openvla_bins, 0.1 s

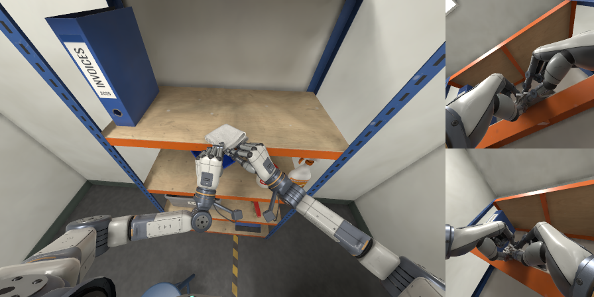R 26 10 470, -78 -30 55, -16 -75 -64, 0, tips 16 37 125, 20 52 126, 6 44 64, -10 41 57, -22 41 52. L -4 -4 488, 24 -69 69, 1 71 71, 1, tips 18 -35 123, 16 -57 125, 7 -45 63, -10 -43 56, -22 -42 51. Camera 1666, 0 -67 -74

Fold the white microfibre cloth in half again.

128 128 128 128 128 128 0 128 128 128 128 128 128 128 128 128 128 128 128 128 128 128 128 128 128 128 128 128 45 128 137 129 127 119 129 127 127 132 128 129 131 128 129 130
